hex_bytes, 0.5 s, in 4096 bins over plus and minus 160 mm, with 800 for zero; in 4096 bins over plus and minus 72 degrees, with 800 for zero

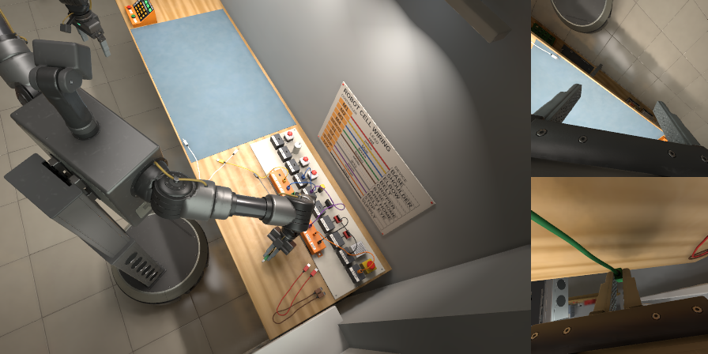R 160 1309 286, -52 68 -53, 71 0 -70, 11. L -546 918 982, 0 100 0, -81 0 59, 110. Base. Camera 1360, 10 89 44, 99 -11 0

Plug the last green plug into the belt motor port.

7CA54442088292467AFFF800800800800800800000800800800
